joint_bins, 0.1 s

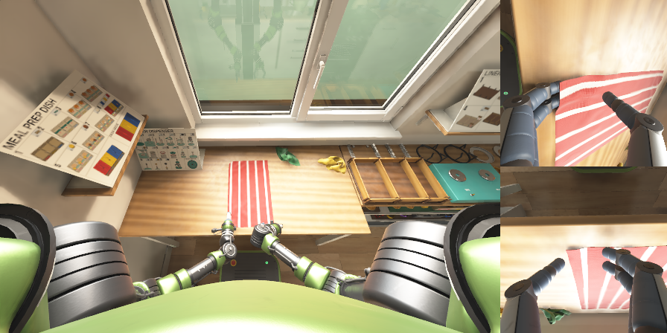R joints -50 -16 84 -42 -89 -27, 318 -114 817, 37 0 -93, -8 100 -3, 55, tips 0 -37 146, 12 35 147, -12 35 147. L joints -54 -23 77 -94 -53 -58, 344 117 814, 53 3 -85, 85 5 53, 56, tips 0 37 145, 12 -37 146, -12 -36 147. Torso joints 817. Base. Head 0 58. Camera 100 0 1808, 53 0 -85, 0 -100 0

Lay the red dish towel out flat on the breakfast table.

127 124 137 126 127 118 112 128 128 128 128 128 128 128 128 128 120 124 136 137 121 123 125 128 128 128 128 128 128 128 128 128 128 128 128 128 128 128
